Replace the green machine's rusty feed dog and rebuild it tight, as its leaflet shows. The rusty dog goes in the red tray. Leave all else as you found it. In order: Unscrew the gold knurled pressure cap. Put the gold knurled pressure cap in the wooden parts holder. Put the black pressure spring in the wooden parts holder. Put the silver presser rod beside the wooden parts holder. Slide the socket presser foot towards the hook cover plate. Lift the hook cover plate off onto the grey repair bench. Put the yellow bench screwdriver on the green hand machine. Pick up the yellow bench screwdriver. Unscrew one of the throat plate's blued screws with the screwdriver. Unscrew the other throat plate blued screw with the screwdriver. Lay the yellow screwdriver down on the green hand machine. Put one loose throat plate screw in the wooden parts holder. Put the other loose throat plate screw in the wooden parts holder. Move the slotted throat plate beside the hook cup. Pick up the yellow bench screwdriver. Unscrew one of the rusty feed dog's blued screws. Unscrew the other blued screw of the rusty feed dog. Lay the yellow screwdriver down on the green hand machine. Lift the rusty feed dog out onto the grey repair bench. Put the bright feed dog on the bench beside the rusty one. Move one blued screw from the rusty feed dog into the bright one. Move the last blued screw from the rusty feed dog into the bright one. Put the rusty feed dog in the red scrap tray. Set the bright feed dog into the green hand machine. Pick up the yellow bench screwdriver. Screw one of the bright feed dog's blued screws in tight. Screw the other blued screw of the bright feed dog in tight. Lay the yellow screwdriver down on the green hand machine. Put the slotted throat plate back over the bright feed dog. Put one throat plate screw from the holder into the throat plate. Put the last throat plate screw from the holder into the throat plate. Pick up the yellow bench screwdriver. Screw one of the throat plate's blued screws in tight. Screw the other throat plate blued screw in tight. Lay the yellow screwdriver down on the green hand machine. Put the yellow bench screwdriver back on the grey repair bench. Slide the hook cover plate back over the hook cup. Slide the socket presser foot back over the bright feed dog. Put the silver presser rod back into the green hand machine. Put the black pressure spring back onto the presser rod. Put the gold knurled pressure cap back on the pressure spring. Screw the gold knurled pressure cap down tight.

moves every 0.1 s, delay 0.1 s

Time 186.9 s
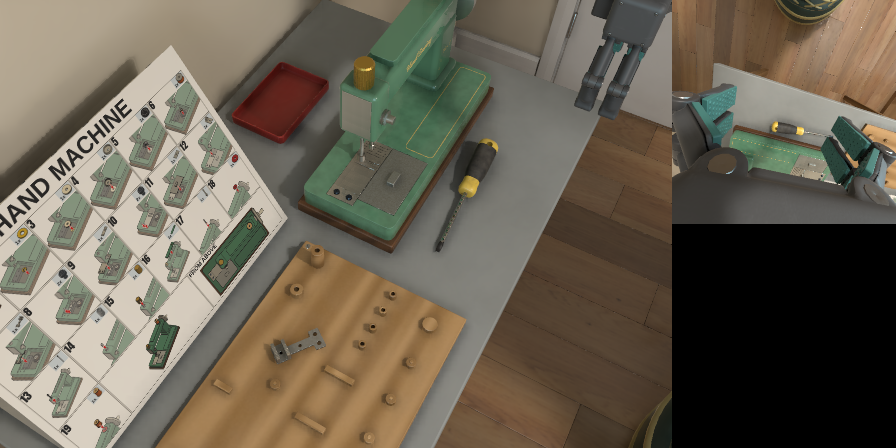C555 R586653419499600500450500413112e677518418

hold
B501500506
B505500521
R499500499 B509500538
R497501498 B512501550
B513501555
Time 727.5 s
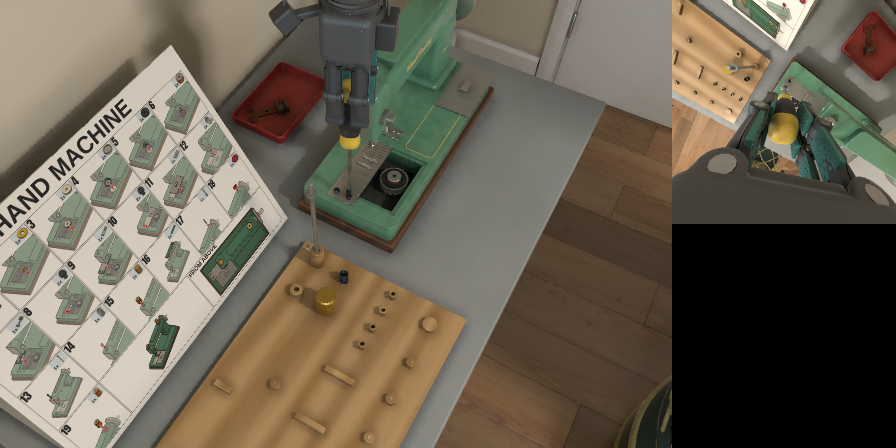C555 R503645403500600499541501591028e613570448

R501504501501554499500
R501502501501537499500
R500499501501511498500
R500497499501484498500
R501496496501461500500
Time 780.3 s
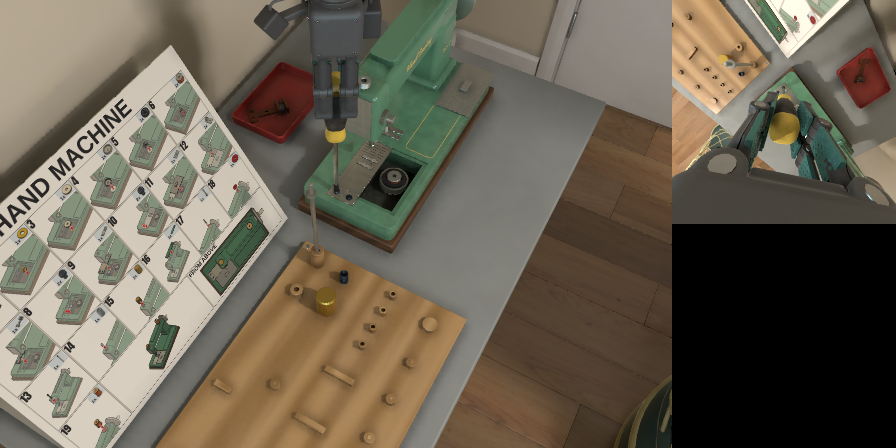C555 R498646407499600500515500599027e611572446

R502502501500551499500
R502502500501552498500
R502502500501553498500
R501500500501535498500
R501497500501508499500
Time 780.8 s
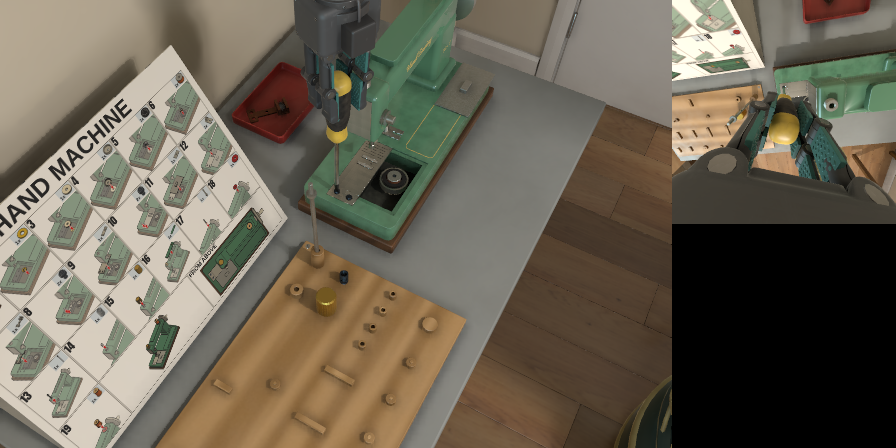C555 R499646407499600499587501549027e612566441

R500496499501481499500
R500495498501459499500e496508504
R499497497501448500500e496510508
R499498499500446501500
R500500500499446500500
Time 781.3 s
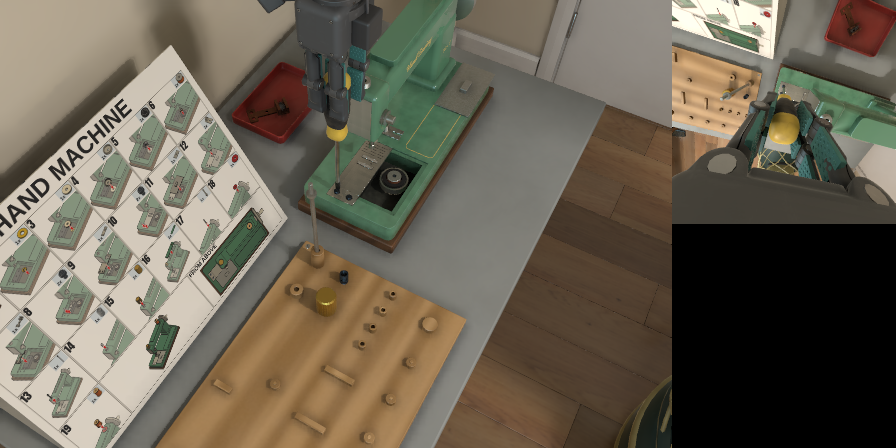C555 R499645406500600500532500595027e611570444

R500499501500448500500
R499500500500448501500e498511509
R500499499500449500500
R500500499500449500500
R499500500500448500500
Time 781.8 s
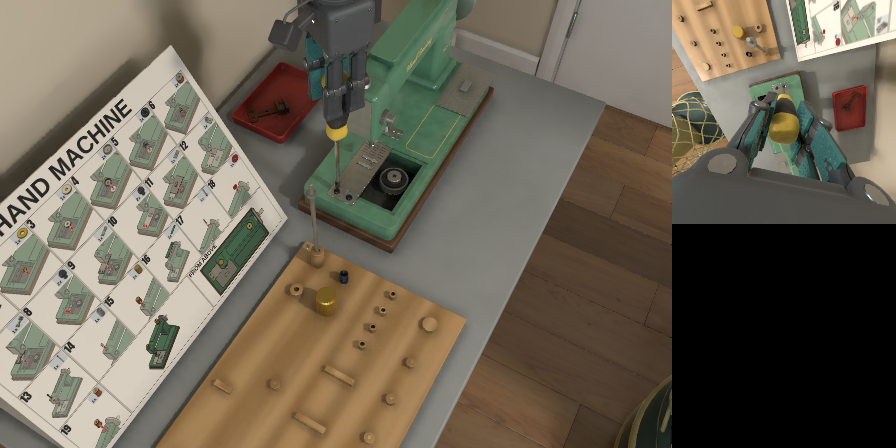C555 R498645406500600500437500578027e610577450

R500500500500448500500
R500500500500448501500
R500499500500448501500e499509507
R500500499500449500500
R500499499500451500500
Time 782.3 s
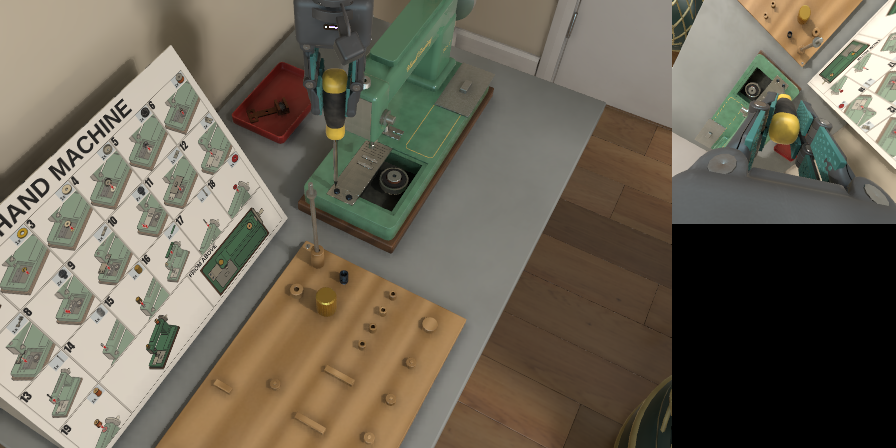C555 R498645406500600500401500489027e608583454

R500500500500459500500
R501500500500469500500
R500500499500480500500
R500499499500489500500
hold
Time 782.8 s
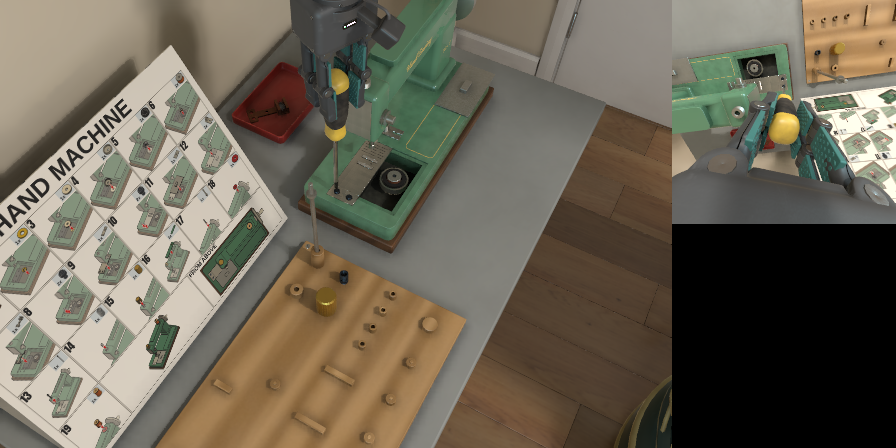C555 R498645406500600500420500441027e608587455

R501500500500499500500
hold
hold
R500500499500503500500
R501502499500505500500
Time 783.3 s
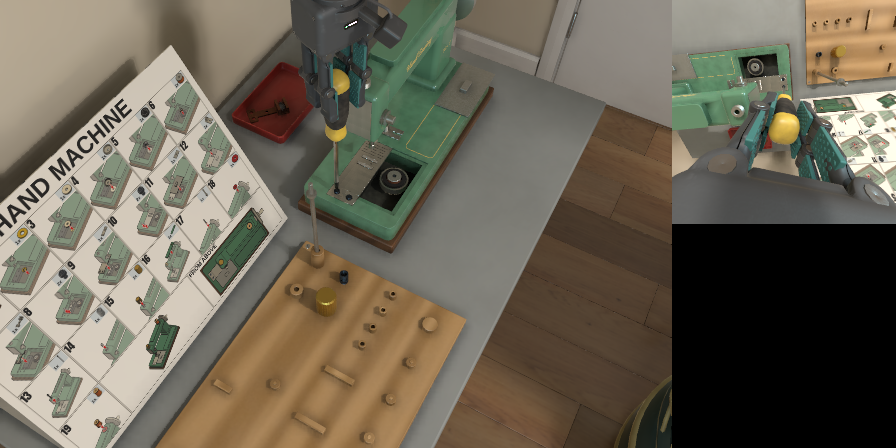C555 R498645406500600500419500441027e608587455

R501503499
R501502500500502500500
R500502500500510500500
R500503500500521500500
R500502499500534499500e501491494
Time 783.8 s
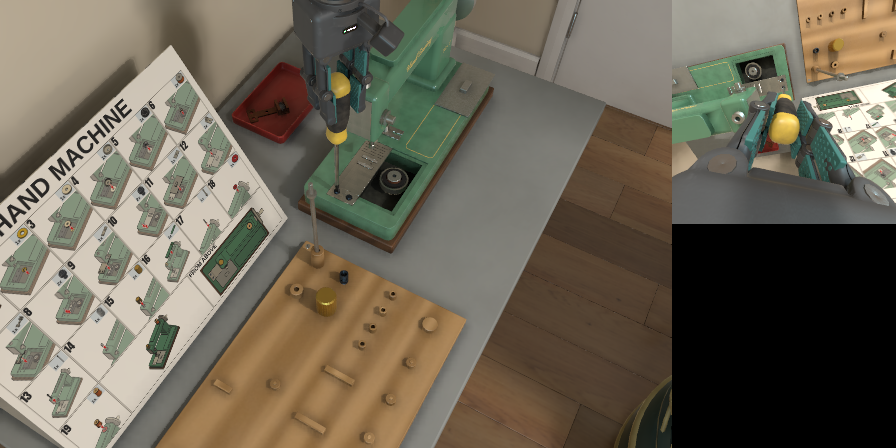C555 R499646406500600500409500458027e608586456

R500502499500546499500
R500502500500551499500
R500502500500552499500
R500502500500552499500
R500502500501552499500
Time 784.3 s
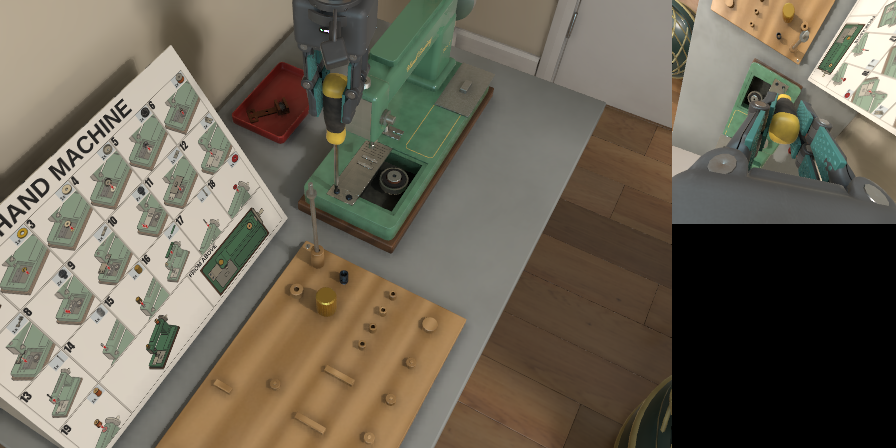C555 R498646406499600499413500550027e609580452

R500502499501552498500
R500502500500552498500e501488489
R500502500500551499500
R501502500501551499500
R501502500501552499500
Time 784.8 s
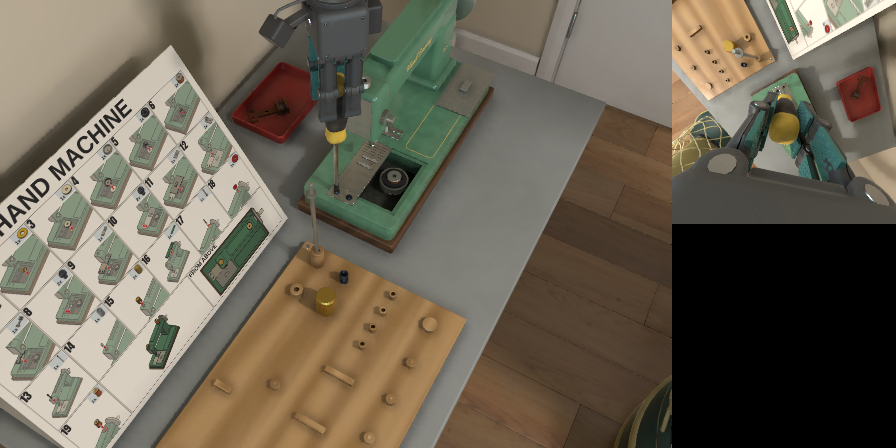C555 R498646406500600500494500600027e610574447

R501502501500553499500
R501502501500552499500e503486486
R502502500501552498500
R502502499502553498500
R502500499501535498500
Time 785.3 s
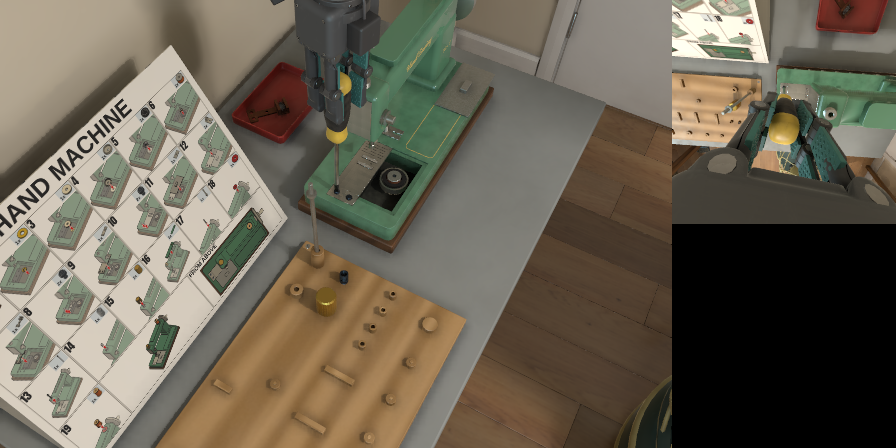C555 R499646406499600499582502557027e612566441

R501497500501508498500
R500496499501480498500
R500495497501458499500
R499496497500449500500
R499498500500446501500e498511511
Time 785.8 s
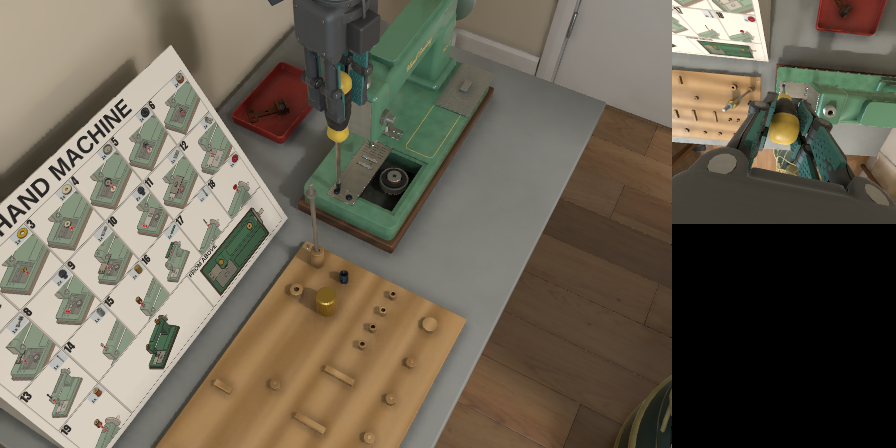C555 R499645406501600500551500586027e611570443

R500500501500447501500
R501500499500448500500
R500500499500449500500
R499499501500448500500
R500500501499448500500
